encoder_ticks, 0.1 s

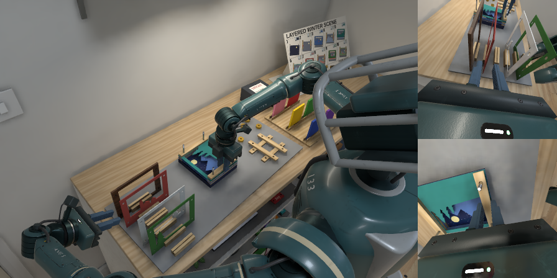R joints 95 25 -108 96 -87 74 -17, 454 -75 867, 0 0 -100, -100 4 0, 17. L joints 77 52 -96 47 -25 87 -108, 531 321 903, -3 -88 -48, -100 3 0, 24. Torso joints 364. Base. Camera 9 515 1694, 48 -55 -69, -73 -68 3
3127,2329,822,3142,1059,2888,1851,17,2924,2634,961,2585,1768,3042,816,24,364,0,0,2048

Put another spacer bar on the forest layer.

3124,2328,820,3141,1055,2885,1851,0,2924,2634,961,2585,1768,3042,816,24,364,0,0,2048
